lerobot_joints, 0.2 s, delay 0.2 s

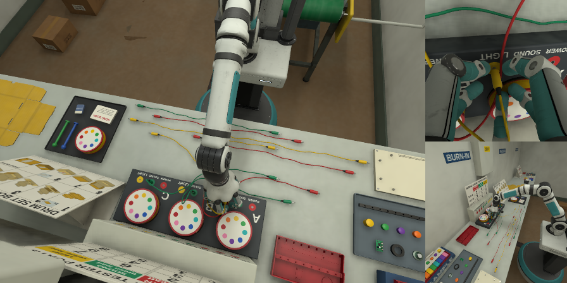R joints -3 31 85 13 52 -40, 703 88 71, 23 16 -96, 78 56 28, 36, tips 0 -26 147, 25 -8 147, 12 23 147, -7 24 146, -25 -8 147. Torso joints 496. Base. Camera 808 116 819, -37 -15 -92, -24 97 -6
{"j1.pos": -2.5, "j2.pos": 30.8, "j3.pos": 84.8, "j4.pos": 12.6, "j5.pos": 51.8, "j6.pos": -39.6, "grip.pos": 22, "thumb_x.pos": 0.0, "thumb_y.pos": -25.6, "thumb_z.pos": 146.7, "index_x.pos": 24.5, "index_y.pos": -7.8, "index_z.pos": 146.9, "middle_x.pos": 12.3, "middle_y.pos": 23.4, "middle_z.pos": 146.9, "ring_x.pos": -6.9, "ring_y.pos": 24.3, "ring_z.pos": 145.9, "little_x.pos": -24.9, "little_y.pos": -7.8, "little_z.pos": 147.0, "t1.pos": 496.2, "forward.pos": 0.0, "left.pos": 0.0, "turn_left.pos": 0.0}

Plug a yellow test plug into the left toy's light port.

{"j1.pos": -2.5, "j2.pos": 30.8, "j3.pos": 84.8, "j4.pos": 12.6, "j5.pos": 51.8, "j6.pos": -39.7, "grip.pos": 12, "thumb_x.pos": 0.0, "thumb_y.pos": -16.9, "thumb_z.pos": 146.7, "index_x.pos": 15.2, "index_y.pos": -4.6, "index_z.pos": 147.1, "middle_x.pos": 10.2, "middle_y.pos": 13.5, "middle_z.pos": 147.0, "ring_x.pos": -8.9, "ring_y.pos": 11.9, "ring_z.pos": 147.0, "little_x.pos": -15.4, "little_y.pos": -4.6, "little_z.pos": 147.1, "t1.pos": 496.3, "forward.pos": -0.1, "left.pos": 0.0, "turn_left.pos": 0.0}
